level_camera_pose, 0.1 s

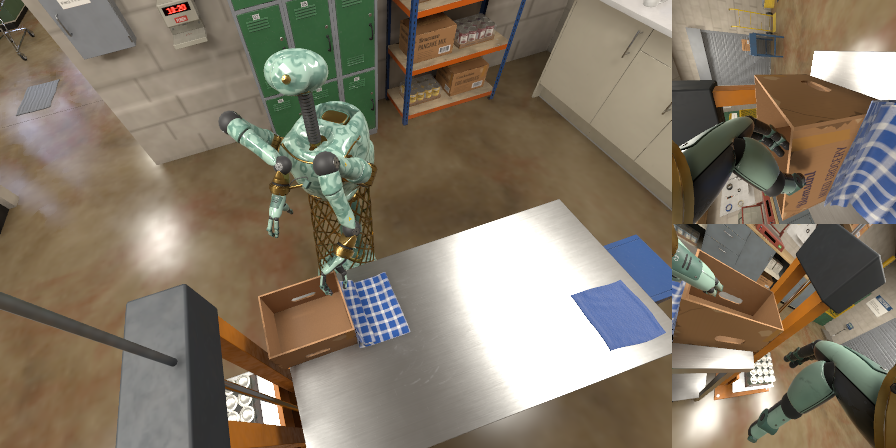R -273 862 589, 0 100 0, -47 0 -89, 81, tips 13 -10 103, 18 89 104, 3 90 105. L -103 956 390, 20 74 -64, 95 -1 30, 35, tips 12 -16 104, 18 -63 105, 4 -63 105. Camera 1122, -9 83 55, 99 11 0
R432716397500600500453500411081t500500500i500500500m500500500 L474739348520574436595499530035t500500500i500500500m500500500

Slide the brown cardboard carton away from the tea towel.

L475743347521574436595499530035
